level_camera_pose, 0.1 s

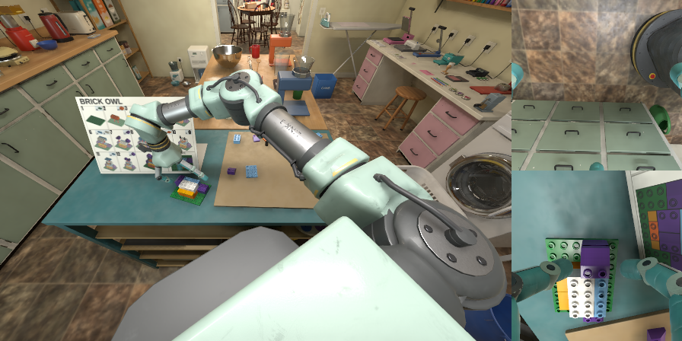R -284 501 397, 2 100 3, 72 -4 70, 105, tips 0 -34 146, 29 17 146, -98 57 126. L -537 339 -20, 0 100 0, 85 0 53, 142, tips 0 82 147, 71 -41 147, -71 -41 147. Base. Head -32 50. Camera 1434, 0 77 64, 100 0 0
R429625349502600503572496570105t500500500i500500500m500500500 L366585245500600500585500553142t500500500i500500500m500500500 B500500500 E500500

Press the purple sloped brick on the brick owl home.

R429625349500600500574500567105m500499500
